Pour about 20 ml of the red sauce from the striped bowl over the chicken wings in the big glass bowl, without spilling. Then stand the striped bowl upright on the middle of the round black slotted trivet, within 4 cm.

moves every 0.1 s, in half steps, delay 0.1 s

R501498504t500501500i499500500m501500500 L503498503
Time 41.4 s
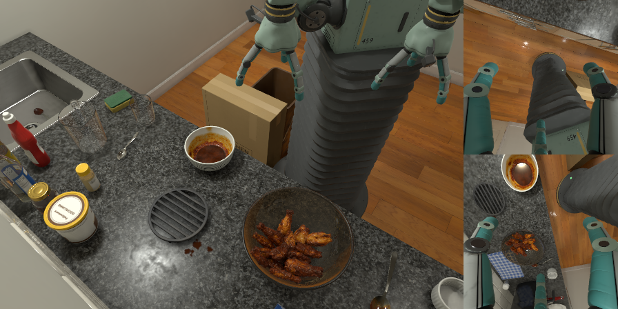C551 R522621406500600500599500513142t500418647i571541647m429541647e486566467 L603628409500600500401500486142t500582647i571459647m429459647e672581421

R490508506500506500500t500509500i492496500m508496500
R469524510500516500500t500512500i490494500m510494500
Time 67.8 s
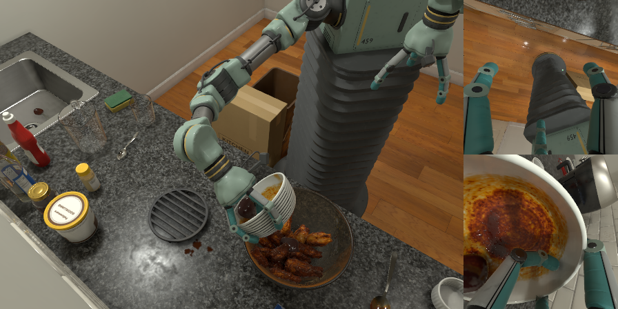C551 R514667336562562452473460413051t500521617i532521648m466524647e487647433 L603628409500600500401500486142t500582647i571459647m429459647e672581421

R379514566536474559500
R380516572533472558500
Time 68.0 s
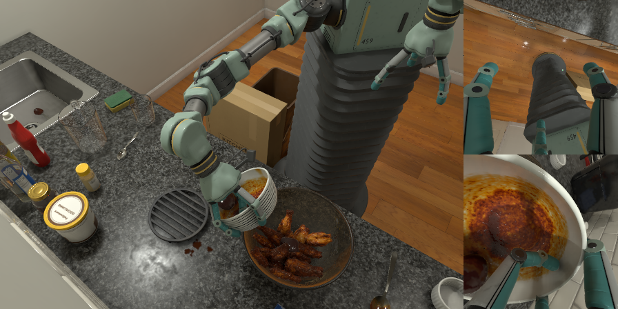C551 R504669341554575463485465408051t500521617i532521648m466524648e486639431 L603629409500600500401500486142t500582647i571459647m429459647e672581421

R380520578531470559500
R379526581529470559500
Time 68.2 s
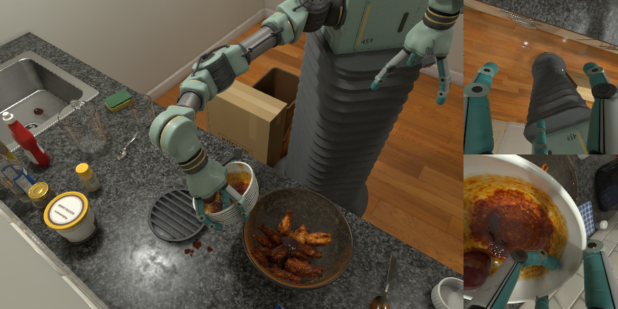C551 R494671346544586473496472404051t500521618i532521648m466524648e485633430 L603629409500600500401500486142t500582647i571459647m429459647e672581421

R374540578525470559500
R373556570520470557500
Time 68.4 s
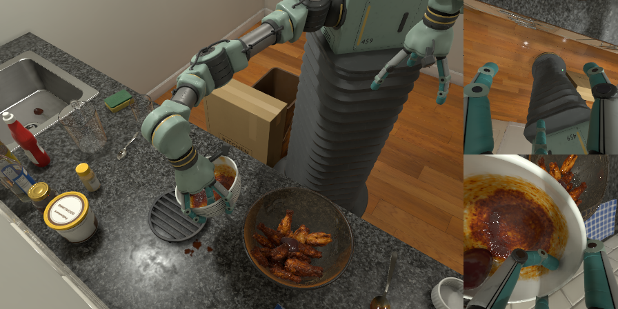C551 R483673352532593483508480402051t500521618i532521648m466524648e485629430 L603629409500600500401500486142t500582647i571459647m429459647e672581421

R387584552510474548500
R410606533503480535500
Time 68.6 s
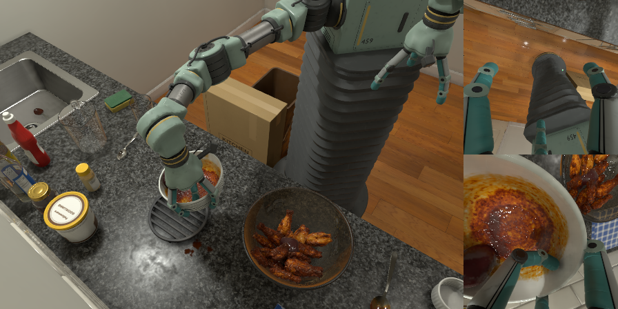C551 R473677358518598491518487402051t500521618i532522648m466524648e484627431 L603629409500600500401500486142t500582647i571459647m429459647e672581421

R441616514497486520500
R466612500495490510500
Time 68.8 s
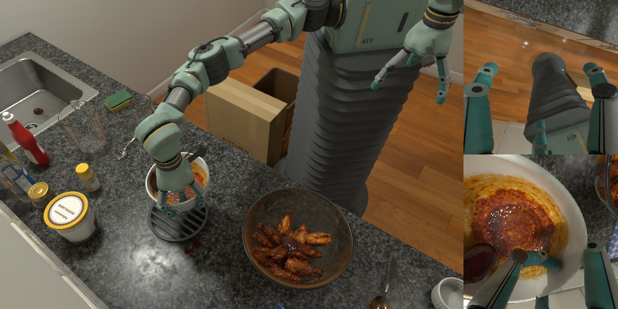C551 R464685361507599493526491404052t500521617i532522648m466524648e483630433 L603628409500600500401500486142t500582647i571459647m429459647e672581421

R485596495495494504500
R494576496
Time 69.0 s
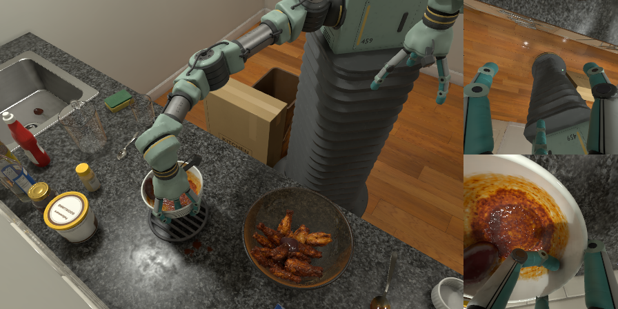C551 R459695361504600492529491405052t500521617i532522648m466524648e483634433 L603629409500600500401500486142t500582647i571459647m429459647e672581421

R500548500
R501522504499500503500
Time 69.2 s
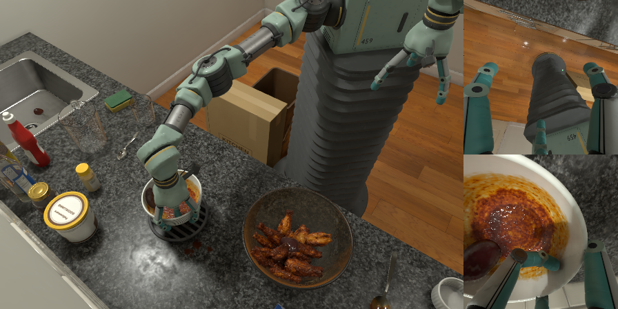C551 R459703360504599491530490405052t500522617i532522648m466524648e485638431 L603629409500600500401500486142t500582647i571459647m429459647e672581421

hold
hold
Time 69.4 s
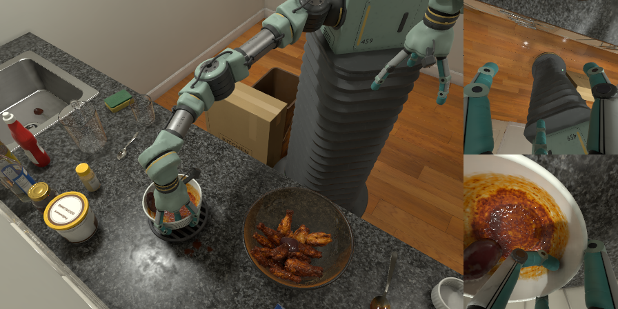C551 R458706360504599490530490405052t500521618i532522648m466524648e486639430 L603629409500600500401500486142t500582647i571459647m429459647e672581421

hold
hold
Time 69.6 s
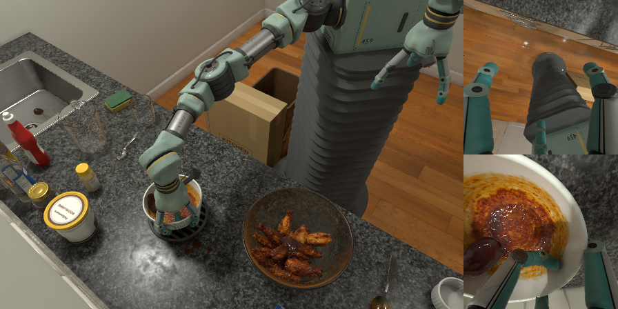C551 R458706360503599490530489405051t500521618i532522648m466524648e486639431 L603629409500600500401500486142t500582647i571459647m429459647e672581421

hold
hold
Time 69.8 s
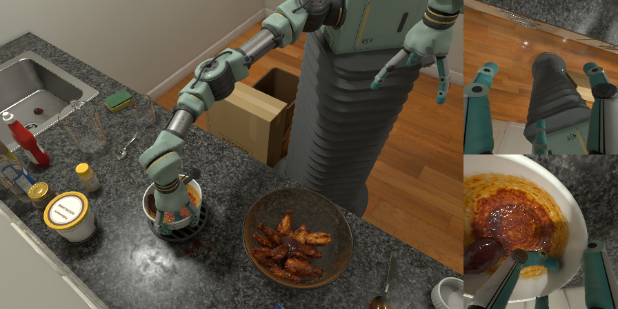C551 R458706360503599490530489405052t500521618i532522648m466524648e486639431 L603628409500600500401500486142t500582647i571459647m429459647e672581421

R507492506
hold
